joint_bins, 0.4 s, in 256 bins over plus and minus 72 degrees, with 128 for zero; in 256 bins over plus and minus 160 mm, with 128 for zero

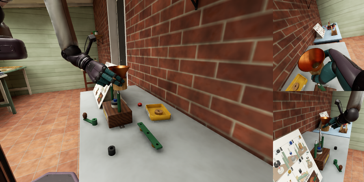R joints 57 60 15 120 26 -66 52, 396 -385 235, 72 -35 -60, -44 -90 0, 53, tips 15 11 125, 24 79 126, 6 78 126, -10 42 56, -22 42 51. Torso joints 916. Base. Camera 98 -793 348, 67 68 -31, 71 -71 -2

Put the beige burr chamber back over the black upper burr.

115 118 140 138 148 121 121 100 128 128 128 128 128 128 128 128 128 128 128 128 128 128 128 128 128 128 128
